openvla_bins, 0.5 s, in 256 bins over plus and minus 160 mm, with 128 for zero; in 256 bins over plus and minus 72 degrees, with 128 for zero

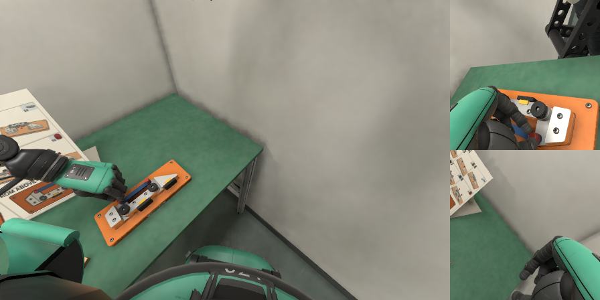R -43 -282 262, 2 63 78, -91 -32 28, 8, tips 15 31 125, 15 63 125, 6 43 74, -10 40 66, -21 39 59. L -298 132 410, 2 63 78, -100 4 -1, 0, tips 15 -35 124, 16 -57 125, 6 -45 70, -10 -41 61, -21 -39 56. Base. Camera 453, -2 -63 -78

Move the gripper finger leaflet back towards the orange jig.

128 128 128 128 128 128 19 128 128 128 128 128 128 128 128 128 128 128 128 128 128 128 129 121 119 128 128 128 23 128 129 128 128 127 128 128 128 129 128 128 130 127 128 130 128 128 128
